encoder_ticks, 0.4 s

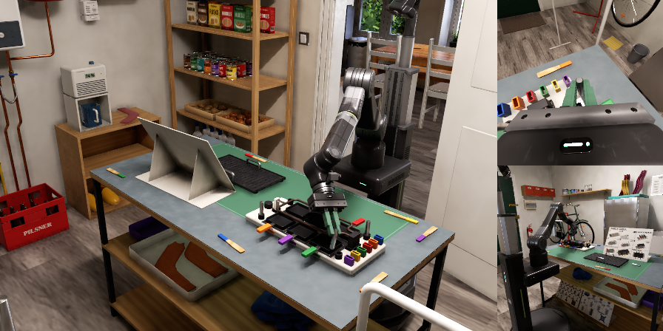R joints -20 58 51 53 37 -81, 780 327 120, 44 66 -61, 88 -45 14, 12. Torso joints 445. Base. Camera 1829 1005 875, -65 -65 -40, -71 71 1
1826,2712,2629,2649,2468,1121,12,445,0,0,2048

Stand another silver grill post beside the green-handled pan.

1829,2716,2650,2726,2475,1143,0,445,0,0,2048
